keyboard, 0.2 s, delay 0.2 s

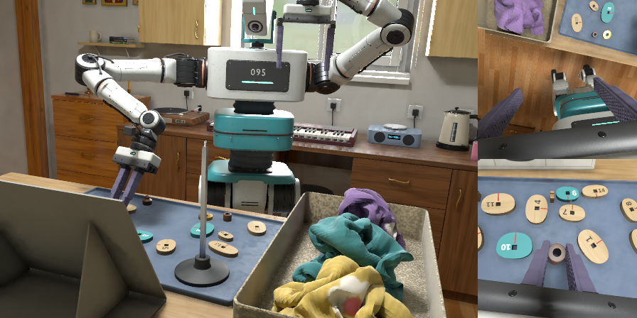R -311 446 1136, -29 82 -50, -86 0 51, 28. L 188 59 1330, 0 100 0, -100 0 -2, 128. Base. Camera 514, 1 25 97, 100 -4 0

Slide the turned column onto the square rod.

R> d3 r25 s2 x4
